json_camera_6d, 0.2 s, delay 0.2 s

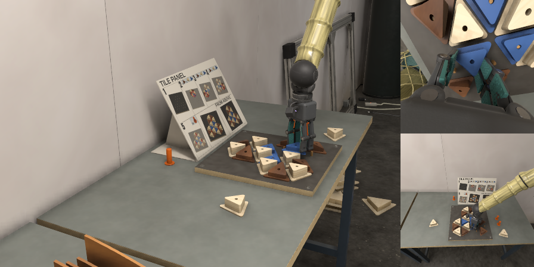R 328 32 1488, 3 94 35, -52 -28 80, 47. Base. Camera 625, -3 -94 -35
{"arm": {"position": [0.328, 0.032, 1.488], "rotation": [-0.852, 0.208, -0.480, -0.522, -0.283, 0.805], "gripper": 0.047}, "base": [0.000, 0.000, 0.000]}

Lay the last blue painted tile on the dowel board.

{"arm": {"position": [0.328, 0.046, 1.494], "rotation": [-0.849, 0.210, -0.484, -0.527, -0.278, 0.803], "gripper": 0.034}, "base": [0.000, 0.000, 0.000]}
